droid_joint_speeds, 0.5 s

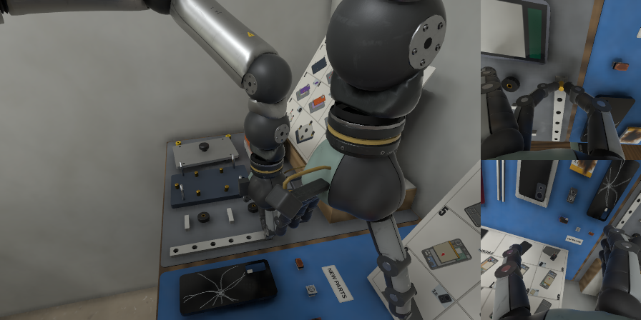R joints 120 47 -124 133 -68 8 82, 398 -221 193, 0 0 -100, 0 100 0, 126, tips 0 -75 145, 23 74 147, 0 74 147, -23 74 147. L joints 90 5 -118 92 -62 -1 -117, 463 -10 25, 0 0 -100, -40 -92 0, 5, tips 0 13 144, 23 -98 133, 0 -10 146, -23 -97 134. Torso joints 754. Base. Camera 188 -349 464, 46 71 -53, 82 -57 -5

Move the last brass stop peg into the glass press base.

[0.00, 0.00, 0.00, 0.00, 0.00, 0.00, 0.00, 0.00, 0.000, 0.000, 0.000, 0.000, 0.000, 0.000, 0.000, 0.000, 0.000, 0.000, 0.000, 0.000, 0.01, 0.00, 0.01, 0.01, -0.01, 0.01, 0.01, 1.00, 0.000, 0.012, 0.004, 0.000, 0.010, 0.009, 0.000, -0.017, 0.010, 0.000, 0.020, 0.013, 0.000, 0.000, 0.000, 0.000]
